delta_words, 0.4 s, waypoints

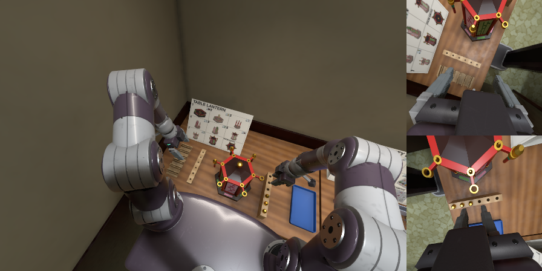R 346 758 281, -16 98 7, 39 -1 92, 32. L -97 682 409, 35 93 -7, -19 0 -98, 94. Base. Camera 1814, 0 81 58, 100 0 0

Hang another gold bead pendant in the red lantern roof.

R right 14 down 76 near 33 tipnear 1 L right 0 tipaway 0
